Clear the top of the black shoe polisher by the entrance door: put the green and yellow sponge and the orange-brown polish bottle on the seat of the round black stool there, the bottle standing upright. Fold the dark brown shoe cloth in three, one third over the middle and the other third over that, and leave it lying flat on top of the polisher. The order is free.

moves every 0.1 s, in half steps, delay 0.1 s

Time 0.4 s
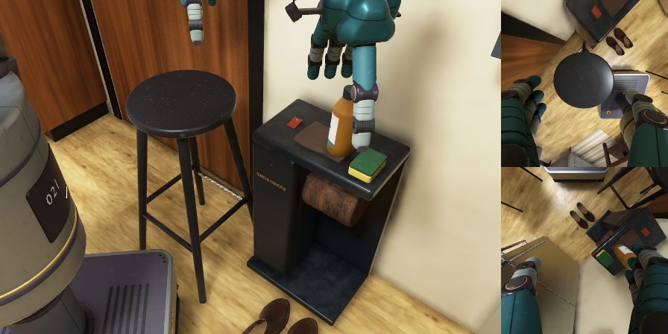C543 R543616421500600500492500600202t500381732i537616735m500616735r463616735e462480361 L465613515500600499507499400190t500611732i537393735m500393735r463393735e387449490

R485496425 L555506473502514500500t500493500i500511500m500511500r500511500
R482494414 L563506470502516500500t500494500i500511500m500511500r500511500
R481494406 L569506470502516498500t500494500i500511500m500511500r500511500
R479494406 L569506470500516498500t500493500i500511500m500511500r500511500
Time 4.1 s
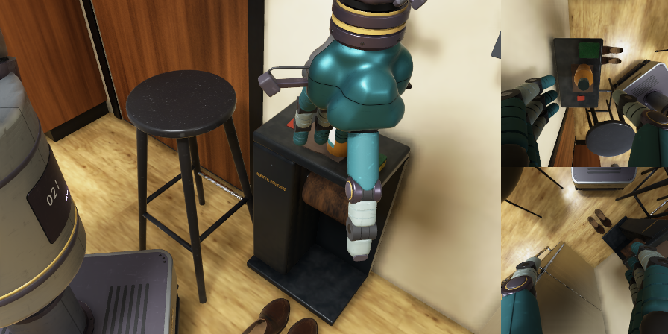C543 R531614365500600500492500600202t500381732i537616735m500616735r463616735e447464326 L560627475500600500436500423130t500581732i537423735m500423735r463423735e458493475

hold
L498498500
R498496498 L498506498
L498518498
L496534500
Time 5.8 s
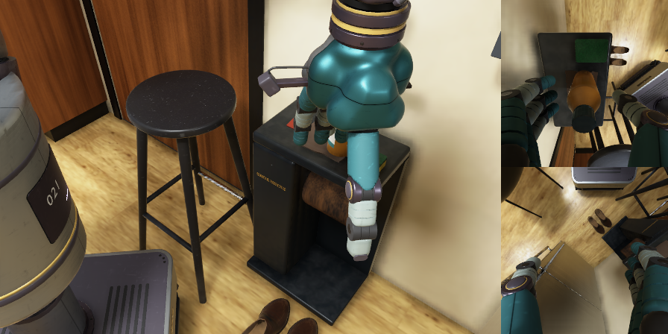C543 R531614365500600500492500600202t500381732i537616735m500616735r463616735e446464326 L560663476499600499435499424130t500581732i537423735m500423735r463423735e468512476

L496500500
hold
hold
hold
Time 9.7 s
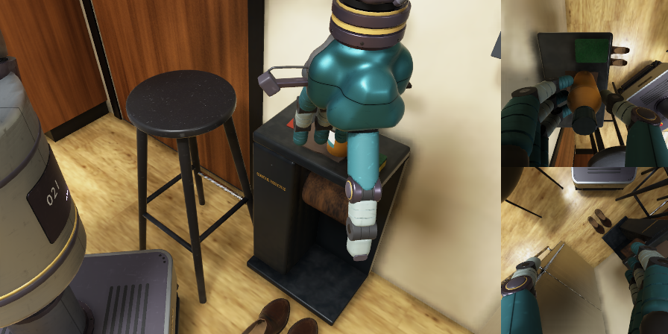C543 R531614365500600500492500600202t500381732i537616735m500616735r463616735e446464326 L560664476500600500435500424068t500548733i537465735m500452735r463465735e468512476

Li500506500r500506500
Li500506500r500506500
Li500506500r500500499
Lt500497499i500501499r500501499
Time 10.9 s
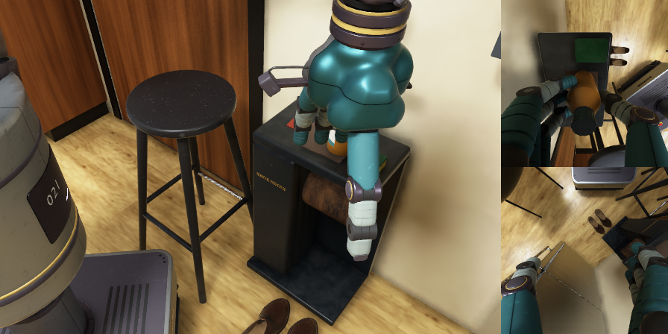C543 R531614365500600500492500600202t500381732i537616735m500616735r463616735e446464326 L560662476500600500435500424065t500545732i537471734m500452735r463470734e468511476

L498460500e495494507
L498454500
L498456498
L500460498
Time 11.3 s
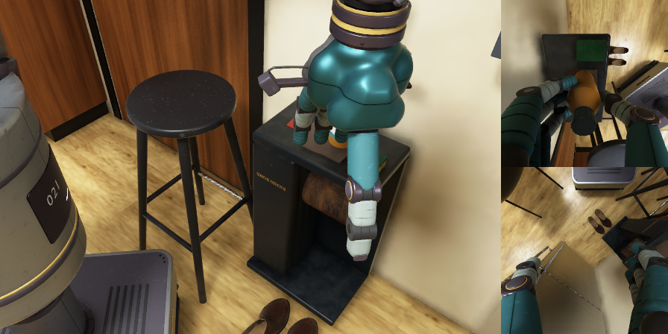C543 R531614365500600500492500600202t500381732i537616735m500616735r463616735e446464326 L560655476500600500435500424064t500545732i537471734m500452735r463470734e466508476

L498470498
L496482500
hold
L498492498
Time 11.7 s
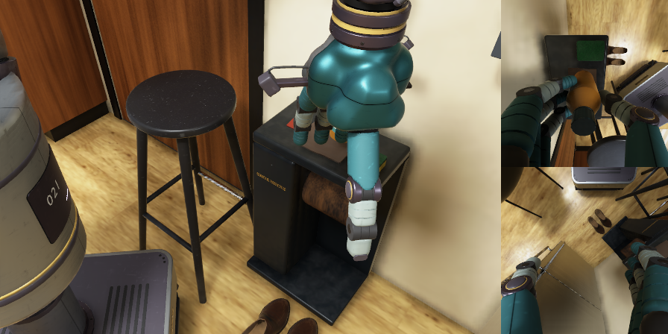C543 R531614365500600500492500600202t500381732i537616735m500616735r463616735e446464326 L560651476500600500435500424064t500545732i537471734m500452735r463470734e464505476

hold
hold
L498490500
L494482501
L488470501
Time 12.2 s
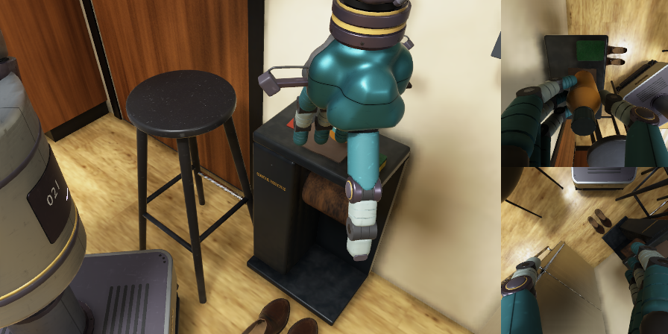C543 R531614365500600500492500600202t500381732i537616735m500616735r463616735e446464326 L560651476500600500435500424064t500545732i537471734m500452735r463470734e464504476

L480454500
L474440503
L466434506
L459436511
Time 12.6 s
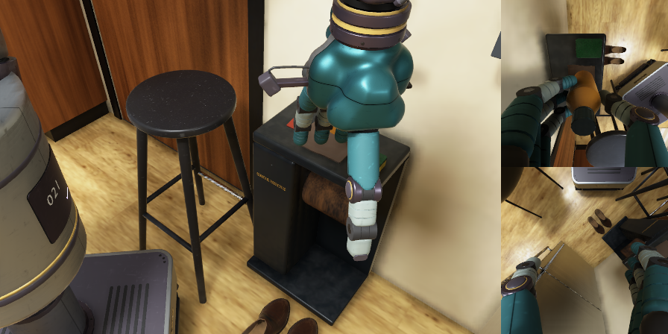C543 R531614365499600500492500600202t500381732i537616735m500616735r463616735e446464326 L557644476501600500435500424064t500545732i537471734m500452735r463471734e460498477

L450448516498498502500
L440460519
L430476524
L426486525
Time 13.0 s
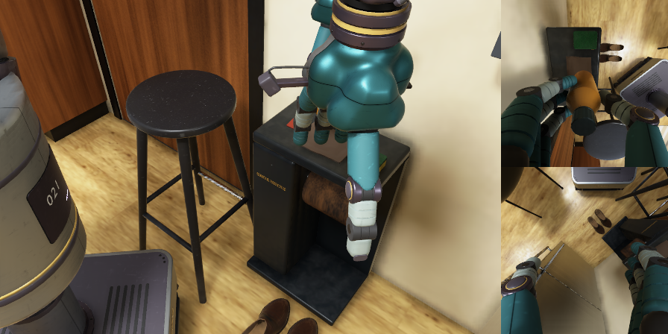C543 R531614365499600500492500600202t500381732i537616735m500616735r463616735e447464326 L547634479501600499436500423064t500545732i537471734m500452735r463471734e451486480

L421492530
L421492528
L421492528
L420492526
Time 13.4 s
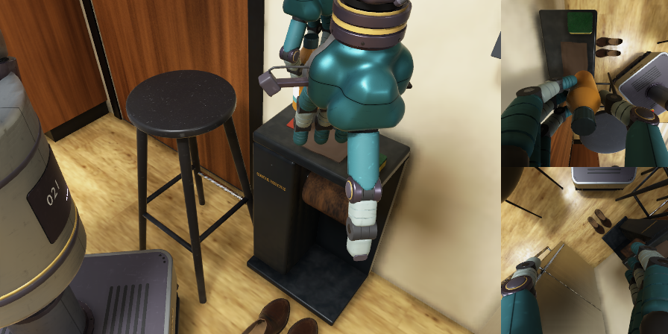C543 R531614365499600500492500600202t500381732i537616735m500616735r463616735e447464326 L532634485502600499436500423064t500545732i537471734m500452735r463471734e442478484

L419492528e463478525
L419492528e461480525
L419492530
L421494528
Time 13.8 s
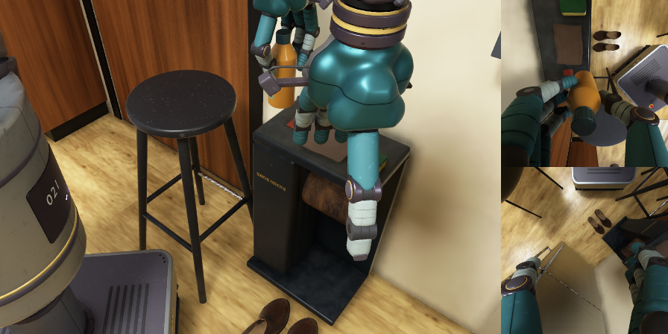C543 R531614365499600500492500600202t500381732i537616735m500616735r463616735e447464326 L516633491502600499436500423064t500545732i537471734m500452735r463471734e431471489

L423494527
L421494528
L420494526
L421494528
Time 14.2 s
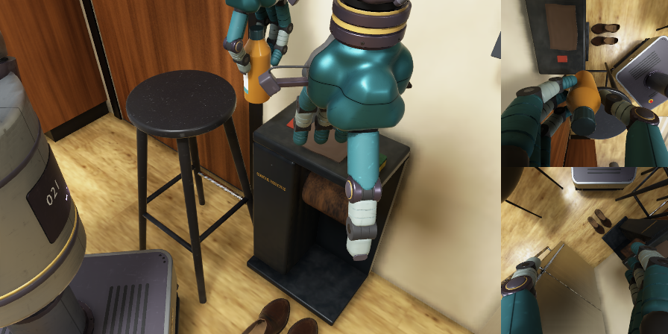C543 R531614365499600500492500600202t500381732i537616735m500616735r463616735e447464326 L500634497501600499436500423064t500545732i537471734m500452735r463471734e421465492

L421494528
L422494525
L422494525
L422492525
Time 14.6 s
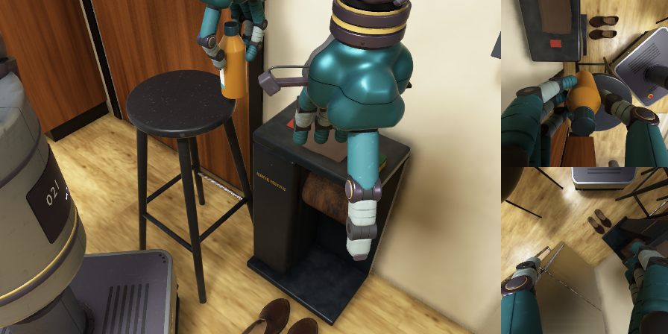C543 R531614365499600500492500600202t500381732i537616735m500616735r463616735e447464326 L484634503501600499436500423064t500545732i537471734m500452735r463471734e411461494

L421492528
L421494528
L423494527
L420492526
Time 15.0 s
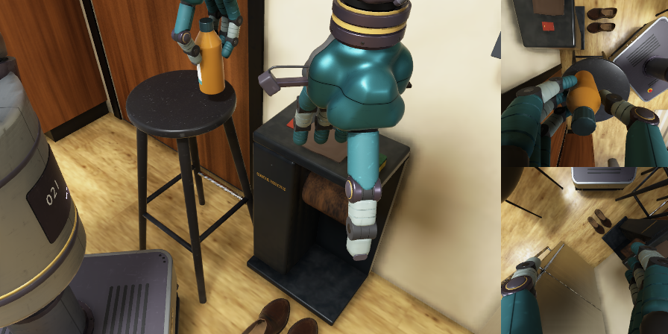C543 R531614365499600500492500600202t500381732i537616735m500616735r463616735e447464326 L468634509501600499436500423064t500545732i537471734m500453735r463471734e401457496

L420492526
L422494525
L420496526
L422496525
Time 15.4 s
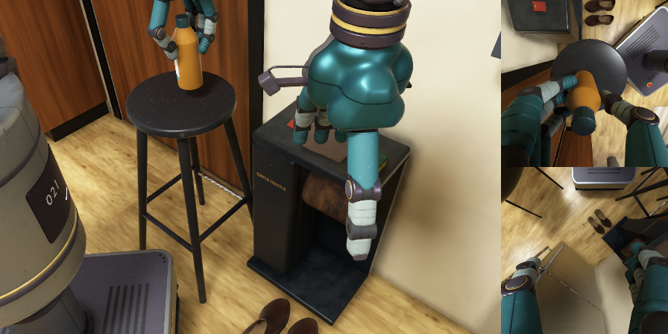C543 R531614365499600500492500600202t500381732i537616735m500616735r463616735e447464326 L452634515501600499436500423064t500545732i537471734m500453735r463471734e392454497

L423494527
L426496525
L446510519
L467526508
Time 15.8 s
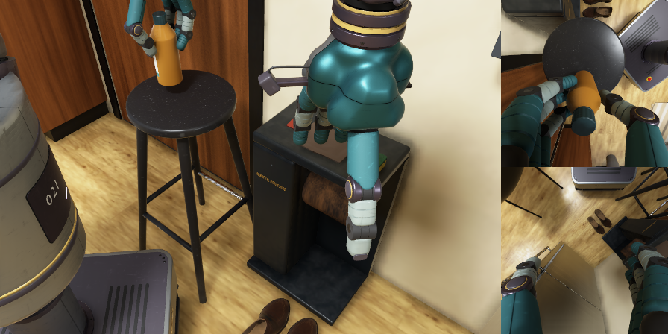C543 R531614365499600500492500600202t500381732i537616735m500616735r463616735e447465326 L435635522501600499436500423064t500545732i537471734m500453735r463471734e382452498

L488530503
R500498498 L496522498
L498508498
hold
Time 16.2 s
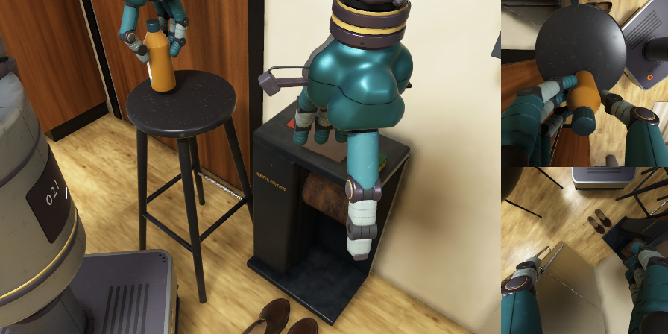C543 R532614365500600500492500600202t500381732i537616735m500616735r463616735e447465326 L433641523500600498436499423064t500545732i537471734m500453735r463471734e387455500

hold
hold
hold
L500496498
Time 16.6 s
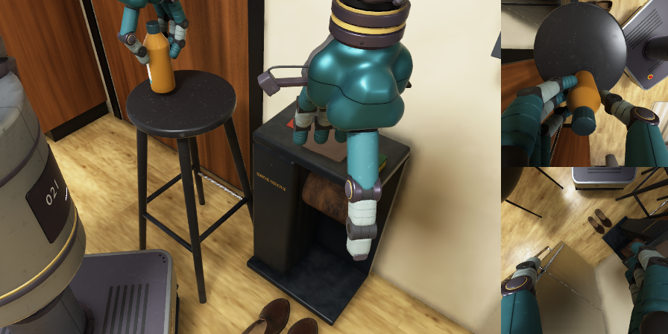C543 R531614365500600500492500600202t500381732i537616735m500616735r463616735e447464326 L432642522500600499436499423064t500545732i537471734m500453735r463471734e387455500

L498498498
L498498498
L498498498
L500498498
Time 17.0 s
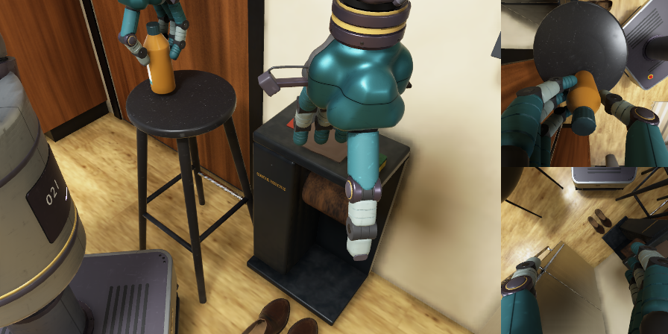C543 R531614365500600500492500600202t500381732i537616735m500616735r463616735e447464326 L432643523500600499436499423064t500545732i537471734m500453735r463471734e388455501

L500500498
L500500498
L498500496
L498498498
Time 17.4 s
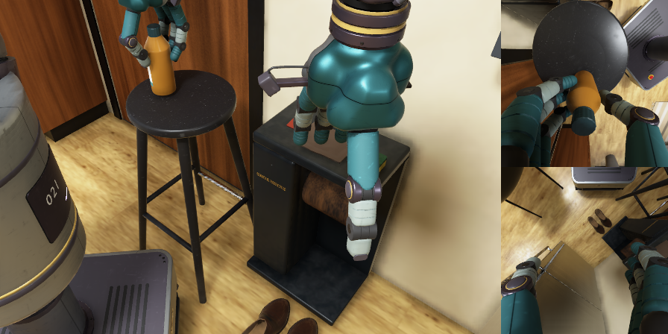C543 R531614365500600500492500600202t500381732i537616735m500616735r463616735e447464326 L432644523500600499436499423064t500545732i537471734m500453735r463471734e389456501

L498498498
L498498498
L498498496
L498498496
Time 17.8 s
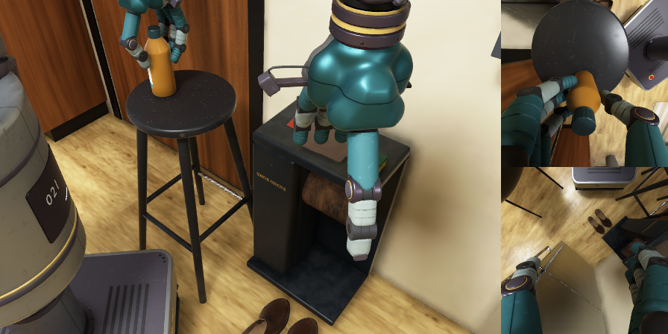C543 R531614365500600500492500600202t500381732i537616735m500616735r463616735e447464326 L432645523500600499436499423064t500545732i537471734m500453735r463471734e390457502

L498492498
L498492498
hold
hold
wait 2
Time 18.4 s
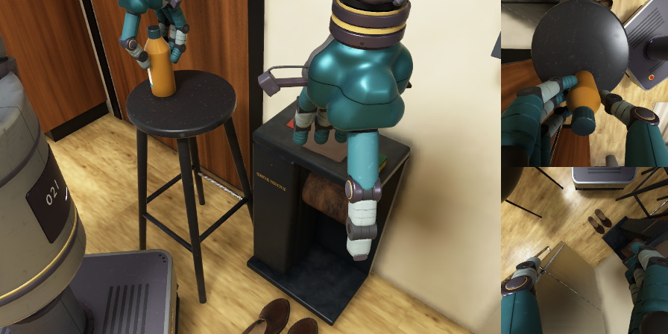C543 R531614365500600500492500600202t500381732i537616735m500616735r463616735e447464326 L432645523500600499436499423064t500545732i537471734m500453735r463471734e390457502

L500496498t500486497i500508498m500510498r500508498
Lt500494499i500503499m500504499r500503499
L500498498t500501500i500499500m500499500r500499500
L498498498t500501500r500499500
Lt500502500i500498500m500498500r500498500
Lt500502500i500497500m500498500r500497500
Lt500504500i500494500m500495500r500494500
Lt500510500i500485500m500491500r500485500
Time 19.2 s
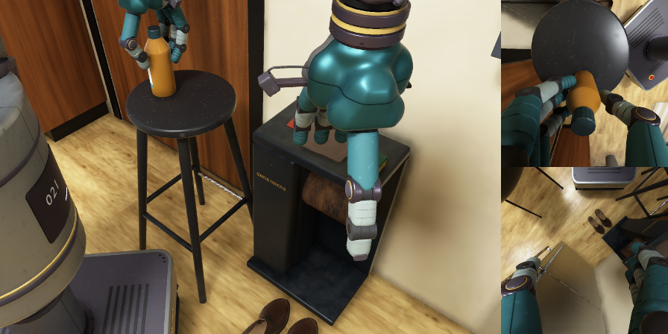C543 R531614365500600500492500600202t500381732i537616735m500616735r463616735e447464326 L432645523500600499436499423070t500548732i537469734m500450735r463468735e391457502

Lt500514500i500472500m500486500r500481500
Lt500518500i500475500m500483500r500474500
Lt500519500i500477500m500482500r500476500
Lt500516500i500485500m500486500r500481500
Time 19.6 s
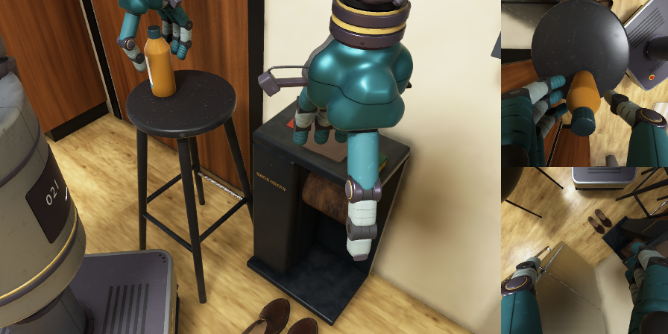C543 R531614365500600500492500600202t500381732i537616735m500616735r463616735e447464326 L432645523500600499436499423101t500563732i537442735m500434735r463444735e391457502

Lt500509500m500493500
Lt500502500m500499500
Lm500502500
Lm500504500
Lm500505500
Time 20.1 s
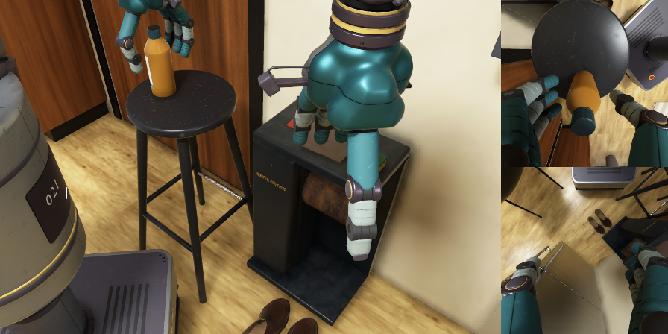C543 R531614365500600500492500600202t500381732i537616735m500616735r463616735e447464326 L432645522500600499436499423121t500574732i537430735m500425735r463430735e391457502

hold
hold
hold
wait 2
L500484496t500496500i500504500m500504500r500504500
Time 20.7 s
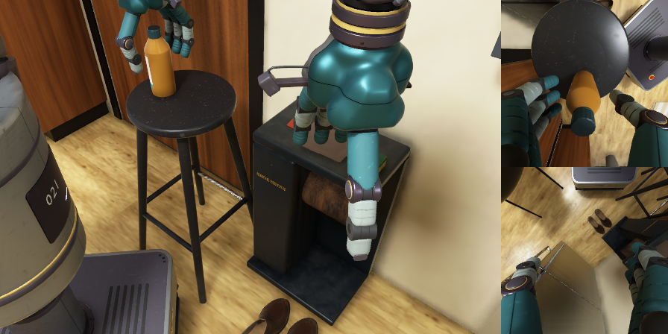C543 R531614365500600500492500600202t500381732i537616735m500616735r463616735e447464326 L432645522500600499436499423117t500574732i537430735m500429735r463430735e391457502

L500468496i500505500m500505500r500505500
L498448498t500496500m500505500
L498434498t500495500i500504500m500505500r500504500
L498418496500500500500r500503500
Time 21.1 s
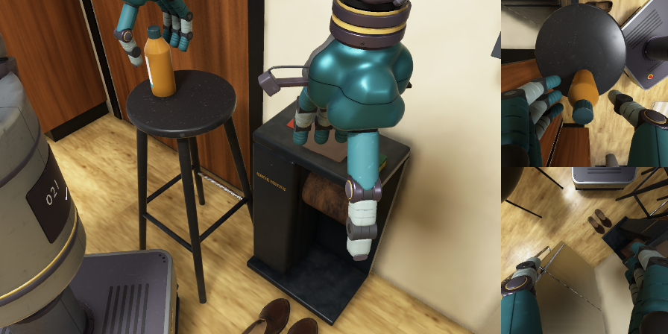C543 R531614365500600500492500600202t500381732i537616735m500616735r463616735e447464326 L432638522500600499436500423108t500570732i537435735m500434735r463434735e386454499

L498408496t500498500i500501500m500501500r500501500
L500404496t500493499i500504499m500503499r500504499
L503408494t500499500i500501500m500501500r500501500
L513420490498502502500t500495500i500503500m500503500r500503500
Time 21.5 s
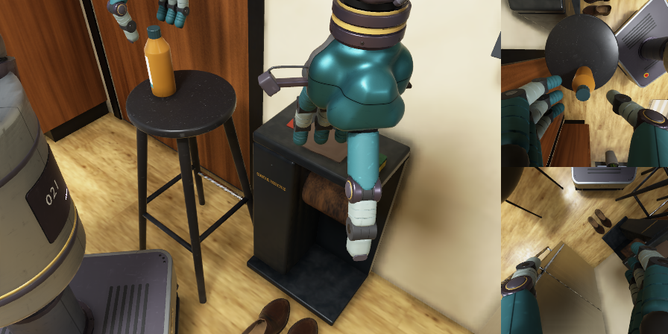C543 R531614365499600500492500600202t500381732i537616735m500616735r463616735e447465326 L432620522501600500436501423100t500565732i537438734m500437734r463438734e370447491

L524436485498506502500t500501500i500499500m500500501r500499500
L545458472498512502500i500499500m500499500
L562478462498518502500m500499500
L573494457500522502500
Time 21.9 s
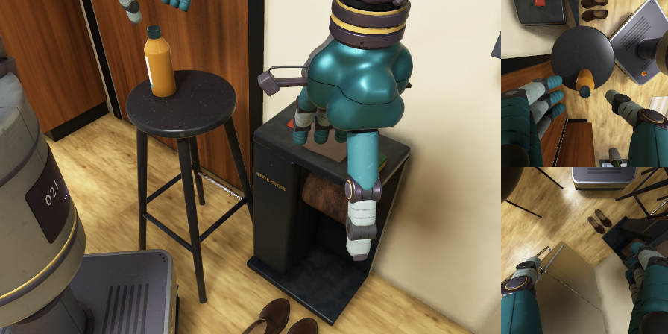C543 R531614365500600500492500600202t500381732i537616735m500616735r463616735e447465326 L439609518501600500432500427099t500565732i537438734m500437735r463438734e363444486

L579500454500522500500
L581500452500522498500
L581500452500522498500
L581500452500522498500
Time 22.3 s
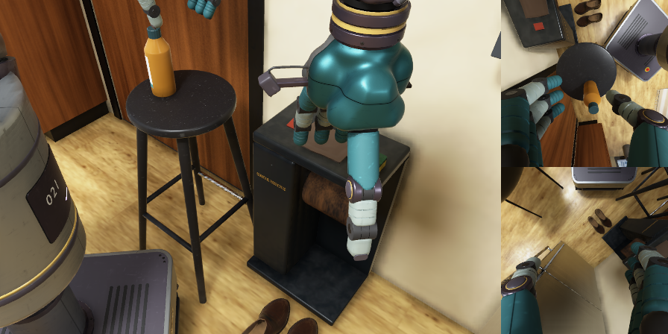C543 R531614365500600500492500600202t500381732i537616735m500616735r463616735e447464326 L456609509499600500421500439100t500565732i537438734m500437735r463437734e374446488

L579502452500522498500
L579504452500522498500
L579508456500524496500
L578516461500526496500
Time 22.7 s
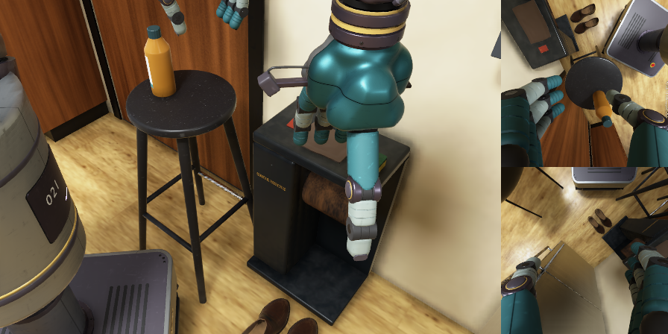C543 R531614365500600500492500600202t500381732i537616735m500616735r463616735e447464326 L472610499499600500412499452100t500565732i537438734m500437735r463437734e388449490

L576522465500528496500
L576528465500528496500
L579530466500528496500
L578530465500528496500
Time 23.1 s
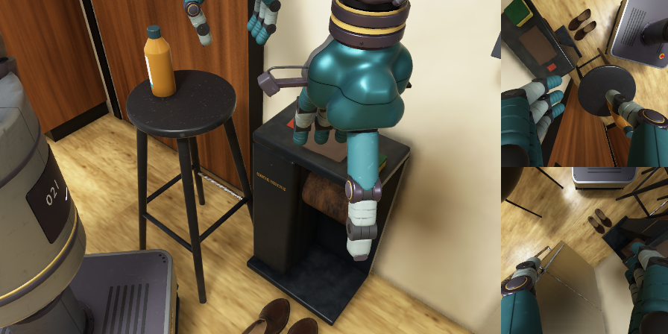C543 R531614365500600500492500600202t500381732i537616735m500616735r463616735e447464326 L491617491498600500404499474100t500565732i537438734m500437735r463437734e407457491

L578530465500528496500
L576530465502528496500
L577530467502530496500
L579530466502530496500
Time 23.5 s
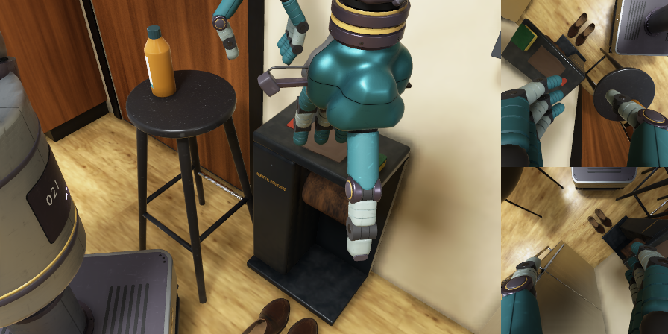C543 R531614365500600500492500600202t500381732i537616735m500616735r463616735e447464326 L505623485498600500400498492100t500565732i537437734m500437735r463437734e419463491

L579532466500528496500
L578532465500528496500e568556500
L579532466499528494500
L579532466501528494500
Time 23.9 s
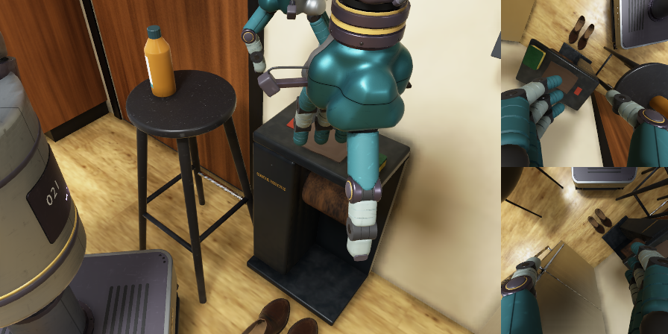C543 R531614365500600500492500600202t500381732i537616735m500616735r463616735e446464326 L524631477498600500401498516100t500565732i537437734m500437735r463437734e437476490

L579532468501528494500
L579530466502530496500
L579530468502530496500
L581530466499528494500
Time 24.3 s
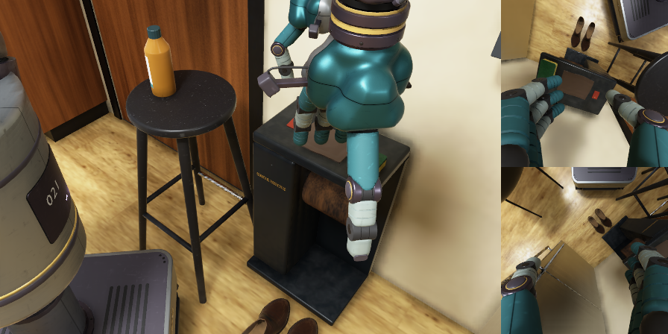C543 R531614365500600500492500600202t500381732i537616735m500616735r463616735e446464326 L539637471497600500406498534100t500565732i537437734m500437735r463437734e447486487

L579530466499528494500
L577532469501528494500
L577534467501528494500
L571540469502526496500
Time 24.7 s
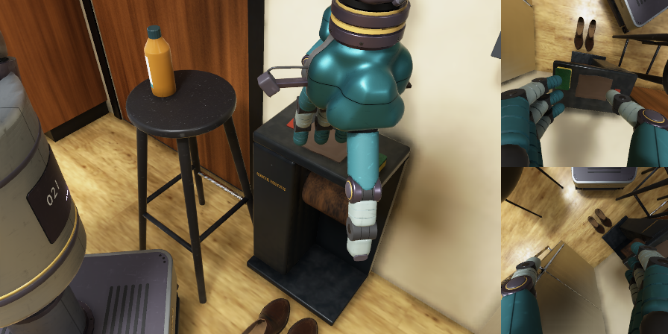C543 R531614365500600500492500600202t500381732i537616735m500616735r463616735e446464326 L557645463498600500417498555100t500565732i537437734m500437735r463437734e462504481

L565548474502524496500
L556560477501514494500
L548568482
L537568490
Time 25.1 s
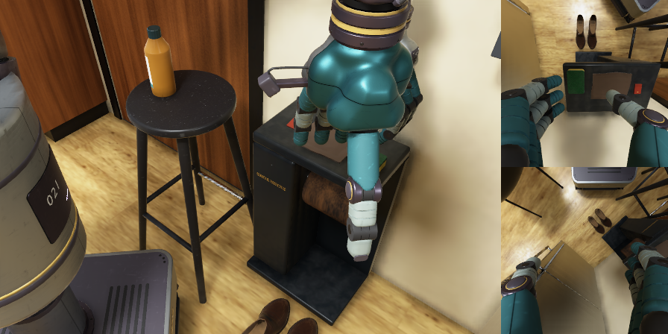C543 R532614365500600500492500600202t500381732i537616735m500616735r463616735e446464326 L568656458497600500424498564100t500565732i537437734m500437735r463437734e470517476

L530560494
L520546498
L512532499
L506514501
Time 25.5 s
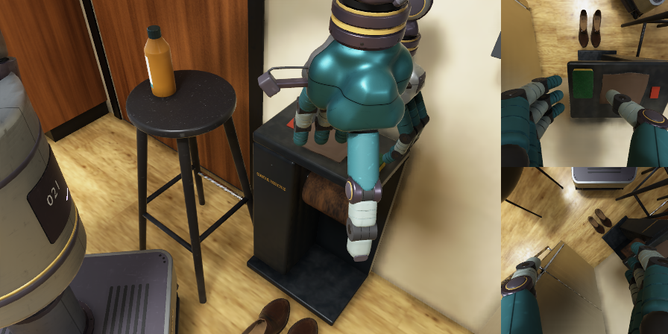C543 R531614365500600500492500600202t500381732i537616735m500616735r463616735e446464326 L574668456498600500423498564100t500565732i537437734m500437735r463437734e475531471

hold
hold
hold
hold
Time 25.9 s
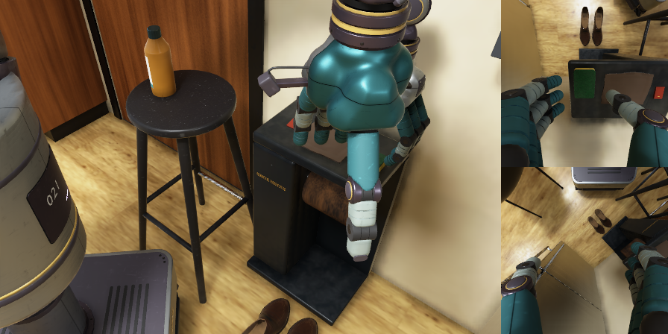C543 R531614365500600500492500600202t500381732i537616735m500616735r463616735e446464326 L575669456500600500423499564100t500565732i537437734m500437735r463437734e476532471

hold
hold
L496496500
hold
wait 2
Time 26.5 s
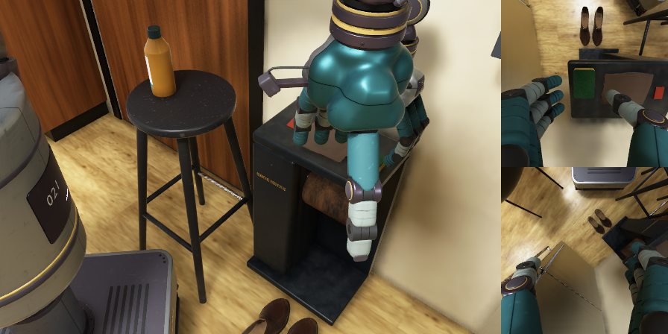C543 R531614365500600500492500600202t500381732i537616735m500616735r463616735e446464326 L575669456500600500423500564100t500565732i537437734m500437735r463437734e475532471

L498502500t500495500i500505500m500505500r500505500
L498510500
L498518498t500495500i500505500m500505500r500505500
L500524498i500501500m500501500r500501500
